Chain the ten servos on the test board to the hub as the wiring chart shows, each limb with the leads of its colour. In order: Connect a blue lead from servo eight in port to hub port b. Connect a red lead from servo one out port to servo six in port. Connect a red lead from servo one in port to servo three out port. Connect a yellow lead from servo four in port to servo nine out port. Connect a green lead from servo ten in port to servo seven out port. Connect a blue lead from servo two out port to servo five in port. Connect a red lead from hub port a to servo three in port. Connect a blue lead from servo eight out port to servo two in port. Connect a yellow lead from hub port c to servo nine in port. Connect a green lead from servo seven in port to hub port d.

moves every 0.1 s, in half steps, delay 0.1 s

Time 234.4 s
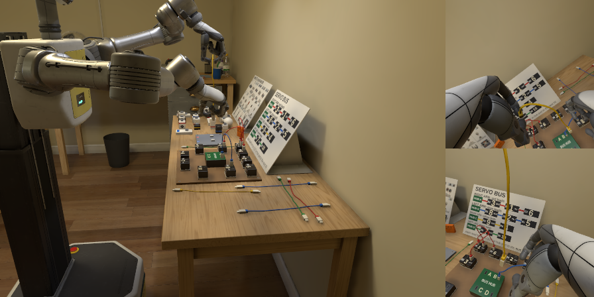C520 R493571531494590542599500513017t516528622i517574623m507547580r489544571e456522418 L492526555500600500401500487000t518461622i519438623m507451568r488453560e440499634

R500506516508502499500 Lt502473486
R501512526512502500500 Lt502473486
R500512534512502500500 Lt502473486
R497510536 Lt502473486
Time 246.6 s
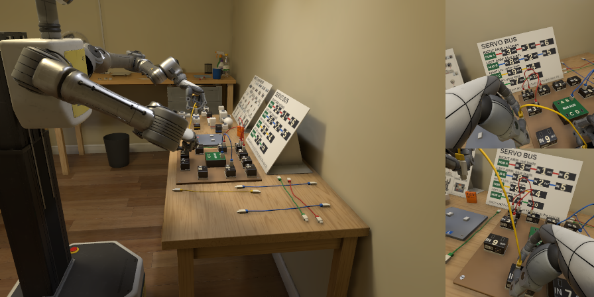C520 R464617563497592540600501505006t517535621i519567623m507548572r489545563e463562457 L472582597506591459402498482000t518461622i519438624m507451568r488453560e383537679

R502476484t499497501m499500506r500499505 Lt500473485
R503466476t500498501i500502500r500500504 L499498494t500473485
R510454471m500501502e510460471 L502498486t500473485
R521444466e511448465 L505500476t500473485
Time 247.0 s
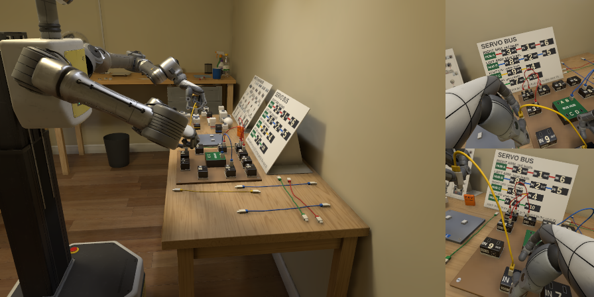C520 R465612560497592540600501505012t516531622i518571624m506547579r489543570e463559454 L472582597506591459402498482000t518461622i519438624m507451568r488453560e384537679

R533432464m500500501e510438457 L511500465t500473485
R542424459e506432452 L514500453t500473485
R548418458e503426446 L517502448t500473485
R550418456e499422449 L517506446t500473485
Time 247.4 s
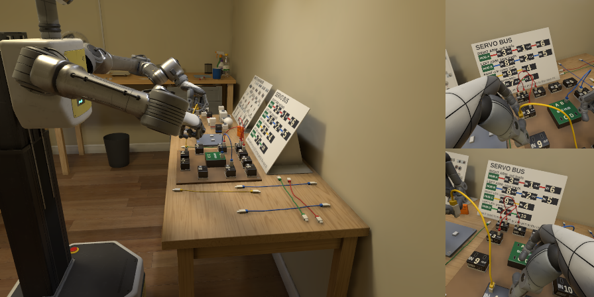C520 R472598552497591540600501505013t516530622i518572624m507547580r489544571e465548445 L475583589506591459402498482000t518461622i519438624m507451568r488453560e390542677

R545422451 L514520451t500473485
R535430446 L511540461t500473485
R526442441 L505562474t500473485e517552476
R518454438 L502582486t500473485e498558482
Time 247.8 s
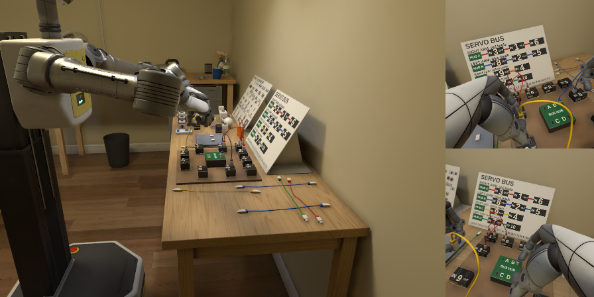C520 R482582541497591540600501505013t516530622i518572624m507547580r489544571e462531430 L478591580506591460402498482000t518461622i519438624m507451568r488453560e400553670

R509466443 L499588494t500473486e488560484
R506474454 L498584500t500473486e484558484
R502484470 L498570500t499473485e486548486
R500490484 L498556500t499473485e489536489
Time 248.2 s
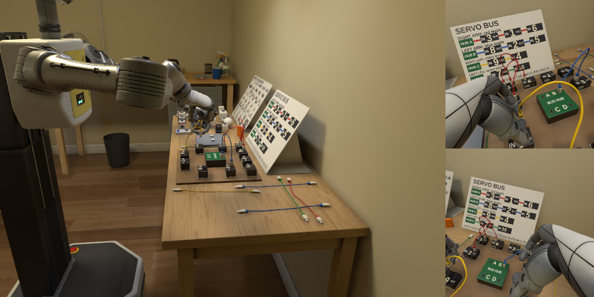C520 R484577532497591540600501505013t516530622i518572624m507547580r489544571e458526422 L478606580506591460402498482000t518461622i519438624m507451568r488453560e398561668

R499496492 L498538500t499473485
L498522500t499473486
L498512500t499473486
L498504500502498500500t499473486
